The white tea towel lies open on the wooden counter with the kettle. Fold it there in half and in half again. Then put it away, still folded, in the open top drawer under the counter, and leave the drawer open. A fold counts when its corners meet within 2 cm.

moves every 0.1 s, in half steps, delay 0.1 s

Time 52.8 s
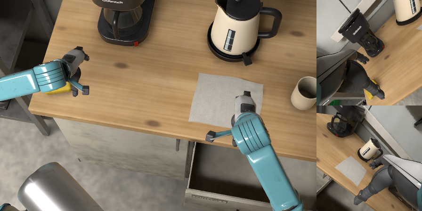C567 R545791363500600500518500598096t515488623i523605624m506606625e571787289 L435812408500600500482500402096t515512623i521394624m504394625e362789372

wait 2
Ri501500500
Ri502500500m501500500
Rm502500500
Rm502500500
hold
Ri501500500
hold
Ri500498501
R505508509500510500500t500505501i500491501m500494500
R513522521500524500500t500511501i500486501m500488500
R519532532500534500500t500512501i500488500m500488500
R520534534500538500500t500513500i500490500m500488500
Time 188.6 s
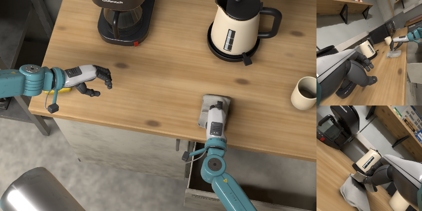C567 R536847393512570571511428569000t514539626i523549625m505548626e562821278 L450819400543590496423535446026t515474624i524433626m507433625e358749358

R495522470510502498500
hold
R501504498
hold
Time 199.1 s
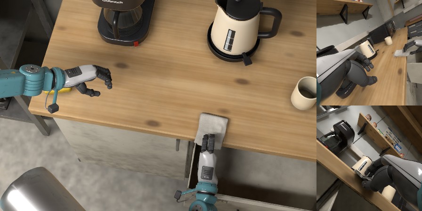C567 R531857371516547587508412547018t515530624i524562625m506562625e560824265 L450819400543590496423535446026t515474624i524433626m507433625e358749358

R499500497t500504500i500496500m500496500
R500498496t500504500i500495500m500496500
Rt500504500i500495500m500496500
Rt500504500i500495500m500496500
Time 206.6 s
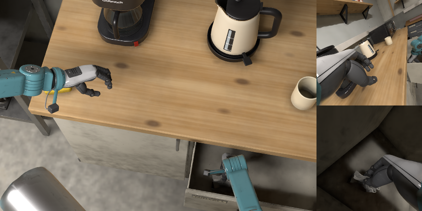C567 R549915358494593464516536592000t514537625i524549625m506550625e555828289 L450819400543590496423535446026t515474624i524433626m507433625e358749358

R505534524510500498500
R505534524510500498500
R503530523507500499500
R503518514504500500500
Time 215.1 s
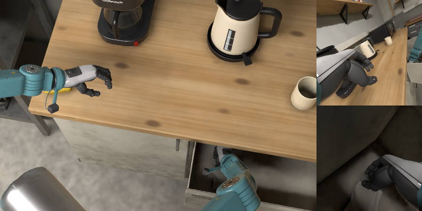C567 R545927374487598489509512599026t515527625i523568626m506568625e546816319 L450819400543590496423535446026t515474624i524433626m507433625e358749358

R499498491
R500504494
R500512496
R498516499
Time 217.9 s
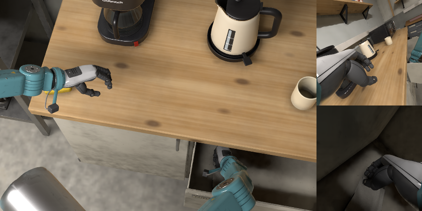C567 R545930374487599489509512599010t515535623i523560625m506561624e543819319 L450819400543590496423535446026t515474624i524433626m507433625e358749358

R499494502t500499500
R500492504t500498500i501502500m500502501
R501488507t500494500i501505500m500505500
R501486507t500492500i501508500m500506500
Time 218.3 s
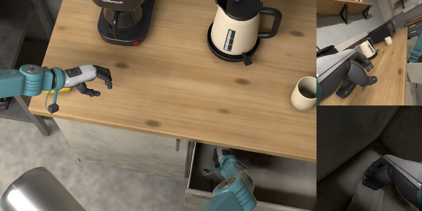C567 R545929375487598489509512599013t515534624i523560625m506562625e544818319 L450819400543590496423535446026t515474624i524433626m507433625e358749358

R501482503i500506500m500505500
R504474491496502498500
R507466477494502500500
R508462471491502501500
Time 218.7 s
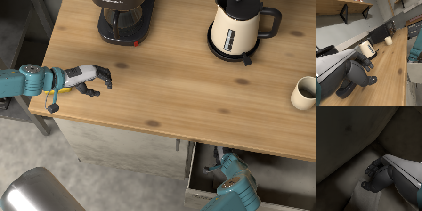C567 R545925375487598488509513599027t515526624i524568625m506568625e547815318 L450819400543590496423535446026t515474624i524433626m507433625e358749358

R506462470491502501500e534456481
R504464469492504499500e531458482
R505466472492504499500e527462483
R504480480
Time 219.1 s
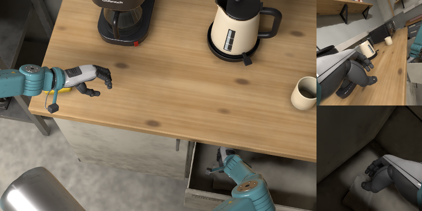C567 R547917369487598483511518598027t515526624i524568625m506568625e555806313 L450819400543590496423535446026t515474624i524433626m507433625e358749358

R501492492
hold
hold
hold
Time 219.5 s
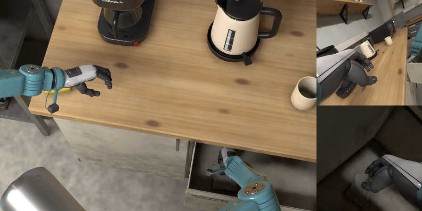C567 R547915366487597481512521597027t515526624i524568625m506568625e557803312 L450819400543590496423535446026t515474624i524433626m507433625e358749358

R496514509504498502500t500496500i500503500m500503500
R492530518506498500500
R489538521508496501500
R492536520508496501500i500501500
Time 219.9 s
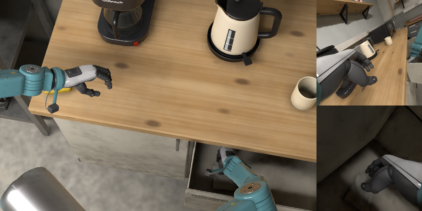C567 R546919368487598483511518598033t515523624i524570625m506571625e555807313 L450819400543590496423535446026t515474624i524433626m507433625e358749358

R492536518509498499500
R493534517509498499500
R498530510
R498524506
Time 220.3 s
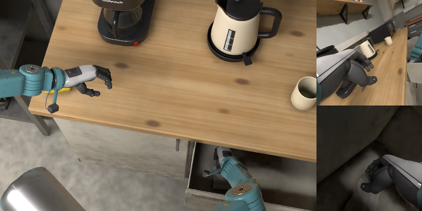C567 R545926372487598489509513599034t515522624i524571625m506571625e551816313 L450819400543590496423535446026t515474624i524433626m507433625e358749358

R499522502
R500518500
R501510503
Rt500502500i500498500m500498500
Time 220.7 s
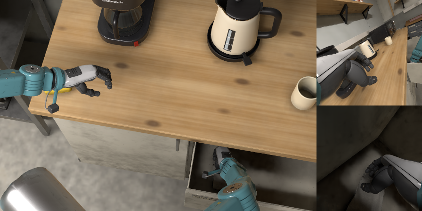C567 R544930373487599489509512599034t515522624i524571625m506570625e546819315 L450819400543590496423535446026t515474624i524433626m507433625e358749358

R502504501m500500501
R501504503t501507499i500496499m500498500
R500504504t501511498i499495499m500496499
R502502505
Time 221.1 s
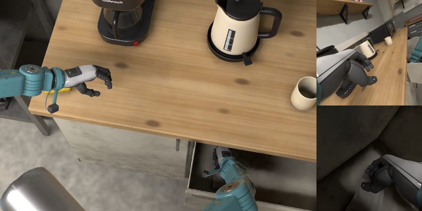C567 R544930373487599489509512599026t516526623i524568625m507567624e545820316 L450819400543590496423535446026t515474624i524433626m507433625e358749358

R502502505t500510498i499495499m500496499
R500500506t500507498i500495499m500496499
R500500504t500506499m500497500
Ri500497499m500497500
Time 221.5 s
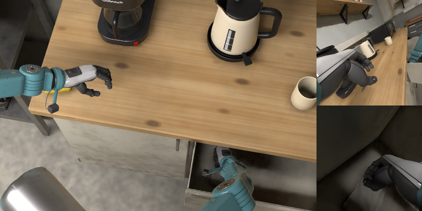C567 R545930375487599489509512599010t516538621i523562624m507562623e543820318 L450819400543590496423535446026t515474624i524433626m507433625e358749358

R502498501t500499501i500499500m500499501
R498494504t500496502i500501501m500501501
R500490504t499494502i500503501m500503501
R502488505t499491502i501505501m500505501
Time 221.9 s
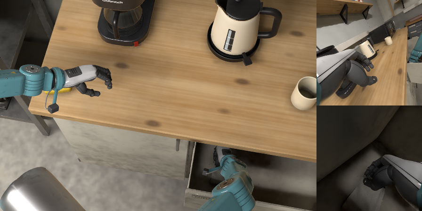C567 R545930375487599489509512599010t516537622i523561624m507562624e543819319 L450819400543590496423535446026t515474624i524433626m507433625e358749358

R503486503t499490501i501506501m500506501
R500482500t500492501i501505501
R503474488496502500500
R508466475494502500500i500501500
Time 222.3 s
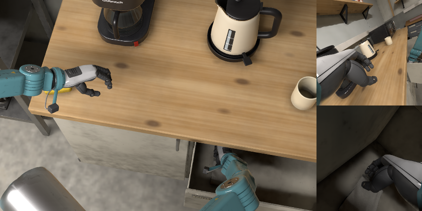C567 R545926375487599489509512599026t515526624i524568625m507568625e545817319 L450819400543590496423535446026t515474624i524433626m507433625e358749358

R511464468492502499500
R509464467491502501500
R507462466491504501500
R507464468491504501500
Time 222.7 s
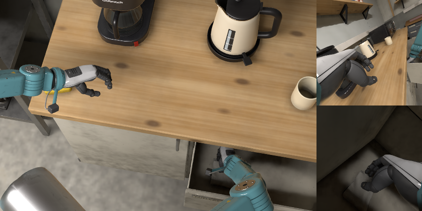C567 R547919369487598484511518598028t515525624i524568625m507568625e553808315 L450819400543590496423535446026t515474624i524433626m507433625e358749358

R504478480
hold
hold
hold
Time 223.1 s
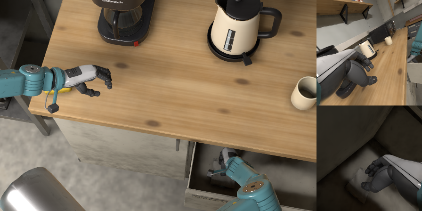C567 R548915365487597481512521597028t515525624i524568625m507568625e557803313 L450819400543590496423535446026t515474624i524433626m507433625e358749358

hold
R498478478493500497500e519480480
R497454455483502493500e534464460
R495442444480502492500e538460451
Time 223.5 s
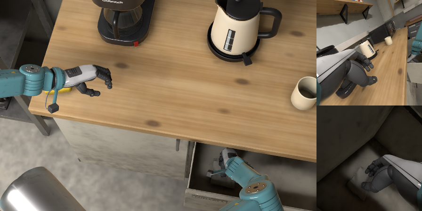C567 R548912362488597477513524596028t515525624i524568625m507568625e558801311 L450819400543590496423535446026t515474624i524433626m507433625e358749358

R492442445480502492500e532466453
R494438452483502493500e532472444
R495430459489502495500e531478430
R496420468e528484423
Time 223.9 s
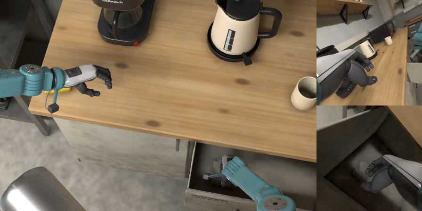C567 R547899352493594466516535592028t515525624i524568625m507568625e566794300 L450819400543590496423535446026t515474624i524433626m507433625e358749358

R497414475501500498500e522482425
R498408484
R498400490
R500396496497500501500
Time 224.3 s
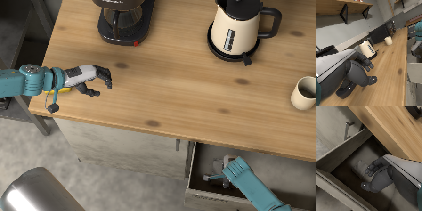C567 R546880347494594466517534592028t515525624i524568625m507568625e571789285 L450819400543590496423535446026t515474624i524433626m507433625e358749358

R500394500
R500394504495500502500
R501394507
R501394509
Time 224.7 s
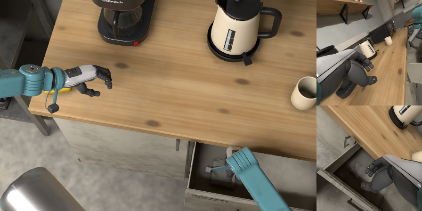C567 R546858347494593465517536592028t515525624i524568625m507568625e572785276 L450819400543590496423535446026t515474624i524433626m507433625e358749358

R501400509497500501500
R502436505
R501476503
R500498500498500499500
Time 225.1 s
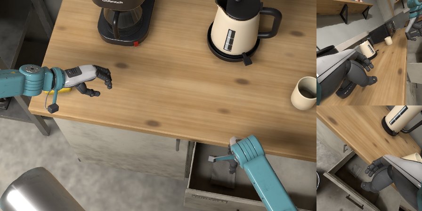C567 R547841348493593464516537591028t515525624i524568625m507568625e572782275 L450819400543590496423535446026t515474624i524433626m507433625e358749358

hold
hold
hold
hold
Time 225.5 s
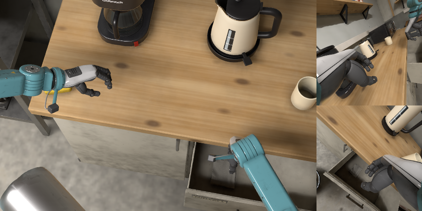C567 R547841348493593463516537591028t515525624i524568625m507568625e572782275 L450819400543590496423535446026t515474624i524433626m507433625e358749358

hold
hold
hold
hold
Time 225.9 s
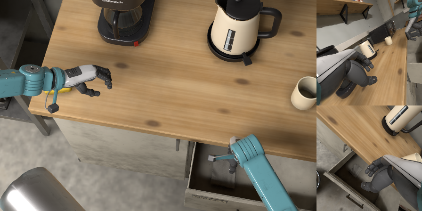C567 R547841348493593463516538591028t515525624i524568625m507568625e572782275 L450819400543590496423535446026t515474624i524433626m507433625e358749358

hold
hold
hold
hold
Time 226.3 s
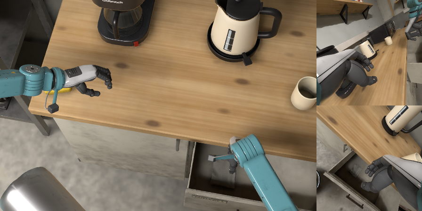C567 R547841348493593463516538591028t515525624i524568625m507568625e572782275 L450819400543590496423535446026t515474624i524433626m507433625e358749358

done
